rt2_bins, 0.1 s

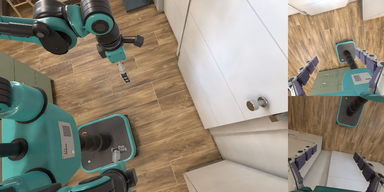R 415 -196 1197, 0 0 -100, 0 100 0, 116. L 497 163 1198, 0 0 -100, 0 -100 0, 116. Camera 546 -133 1713, -2 29 -96, 95 -29 -11

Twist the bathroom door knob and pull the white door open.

0 128 128 127 128 128 128 0 128 128 127 128 128 128 0
